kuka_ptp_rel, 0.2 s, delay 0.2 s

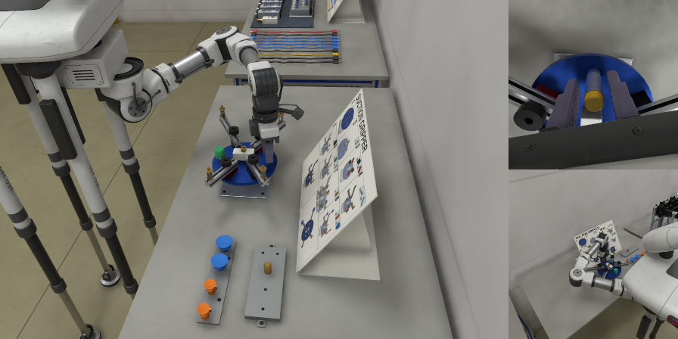R joints -42 101 79 117 76 95 93, 642 -130 110, 0 0 -100, 19 -98 0, 34. Torso joints 592. Base. Camera 661 -1060 820, -5 77 -63, 100 2 -5

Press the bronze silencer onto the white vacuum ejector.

PTP_REL {A1 0.20, A2 1.50, A3 -2.31, A4 -1.34, A5 -2.26, A6 1.64, A7 0.42}
